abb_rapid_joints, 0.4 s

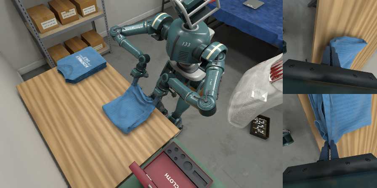R joints 77 43 -102 135 -138 86 8, 370 -129 883, 45 0 -89, 89 -1 45, 5. L joints 82 33 -106 132 -136 85 15, 372 91 884, 46 0 -89, 89 1 46, 3. Torso joints 398. Base. Camera 880 540 1871, -40 -46 -80, -76 65 0
T_ROB_R: MoveAbsJ [76.9,43.0,-101.8,135.5,-138.4,85.7,8.3], vmax, fine, tool0;
T_ROB_R: g_MoveTo 4.8;
T_ROB_L: MoveAbsJ [82.2,33.5,-106.2,132.0,-135.6,85.4,15.1], vmax, fine, tool0;
T_ROB_L: g_MoveTo 3.4;
Set_torso [397.6];
Set_base [0.0,0.0,0.0];

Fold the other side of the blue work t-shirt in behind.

T_ROB_R: MoveAbsJ [82.4,43.1,-96.2,131.4,-126.5,85.5,1.8], vmax, fine, tool0;
T_ROB_R: g_MoveTo 0.0;
T_ROB_L: MoveAbsJ [88.1,34.6,-101.6,128.2,-124.4,83.6,8.2], vmax, fine, tool0;
T_ROB_L: g_MoveTo 0.0;
Set_base [0.1,0.0,0.0];
